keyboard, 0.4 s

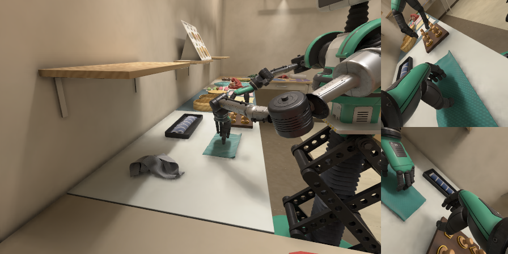R 251 279 1101, -17 98 2, -98 -18 9, 40, tips 15 19 124, 21 74 125, 4 74 125, -12 75 122, -27 77 109. L 163 374 912, 0 100 0, -32 1 -95, 60, tips 15 -9 124, 21 -84 125, 4 -84 125, -13 -85 122, -27 -87 109. Base. Camera 406, 0 33 94, 100 0 0

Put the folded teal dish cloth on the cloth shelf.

R> r1 w2 L> f4 w1
